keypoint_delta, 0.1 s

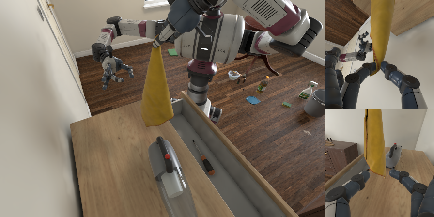R -166 444 614, 67 14 -73, -72 -10 -68, 36, tips 0 -28 145, 23 103 129, 0 26 147, -23 103 129. L -12 223 489, -61 74 28, -42 0 -91, 0, tips 0 9 146, 23 -78 145, 0 -6 148, -23 -83 144. Camera 826, 0 73 69, 100 0 0

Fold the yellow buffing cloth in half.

R496498495501513507512483506t500499501i500500500m500500500r500500500 L501497506499502490496502491t500470481i500500500m500542468r500495496
